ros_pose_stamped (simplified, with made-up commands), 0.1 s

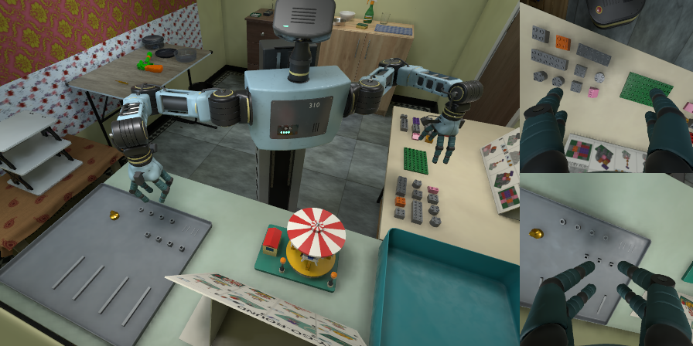R 253 -467 972, 0 2 -100, 19 98 2, 29, tips 19 -23 131, 19 23 131, -19 23 131, -19 -23 131. L 166 502 959, 0 0 -100, -98 22 0, 112, tips 19 66 131, 19 -66 131, -19 -66 131, -19 66 131. Base. Camera 838 -254 1575, -72 12 -69, 16 99 1
right_pose: {position: {x: 0.2534, y: -0.4666, z: 0.9722}, orientation: {x: -0.096, y: -0.995, z: -0.008, w: 0.001}}
right_gripper: {position: 0.0294}
right_thumb: {thumb_x: 0.0188, thumb_y: -0.0227, thumb_z: 0.1307}
right_index: {index_x: 0.0186, index_y: 0.0229, index_z: 0.1307}
right_middle: {middle_x: -0.0186, middle_y: 0.0231, middle_z: 0.1307}
right_ring: {ring_x: -0.0186, ring_y: -0.0232, ring_z: 0.1308}
left_pose: {position: {x: 0.1659, y: 0.5025, z: 0.9591}, orientation: {x: 0.625, y: -0.781, z: -0.001, w: 0.002}}
left_gripper: {position: 0.1117}
left_thumb: {thumb_x: 0.0186, thumb_y: 0.0662, thumb_z: 0.1313}
left_index: {index_x: 0.0186, index_y: -0.0664, index_z: 0.1310}
left_middle: {middle_x: -0.0186, middle_y: -0.0663, middle_z: 0.1310}
left_ring: {ring_x: -0.0186, ring_y: 0.0663, ring_z: 0.1310}
base: {forward: 0.0000, left: 0.0000, turn_left: 0.000}

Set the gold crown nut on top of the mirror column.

right_pose: {position: {x: 0.2226, y: -0.5304, z: 0.9525}, orientation: {x: -0.070, y: -0.998, z: 0.001, w: 0.001}}
right_index: {index_x: 0.0186, index_y: 0.0228, index_z: 0.1307}
right_middle: {middle_x: -0.0186, middle_y: 0.0228, middle_z: 0.1307}
right_ring: {ring_x: -0.0186, ring_y: -0.0231, ring_z: 0.1309}
left_pose: {position: {x: 0.1661, y: 0.5024, z: 0.9589}, orientation: {x: 0.625, y: -0.781, z: -0.001, w: 0.003}}
left_thumb: {thumb_x: 0.0186, thumb_y: 0.0665, thumb_z: 0.1307}
left_index: {index_x: 0.0186, index_y: -0.0659, index_z: 0.1307}
left_middle: {middle_x: -0.0186, middle_y: -0.0659, middle_z: 0.1307}
left_ring: {ring_x: -0.0186, ring_y: 0.0659, ring_z: 0.1307}
base: {forward: -0.0001, left: -0.0002, turn_left: 0.000}
